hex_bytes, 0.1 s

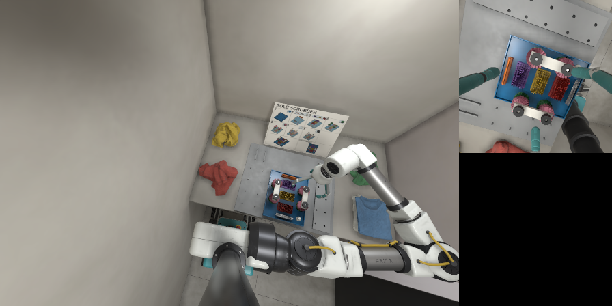R 377 879 220, 0 100 0, -45 0 -89, 126, tips 0 -69 200, 60 35 199, -60 35 200. Base. Camera 1907, -1 91 40, 100 1 0

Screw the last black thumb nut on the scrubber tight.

8C67867FB80080080046F800800800800800800800800800800800800
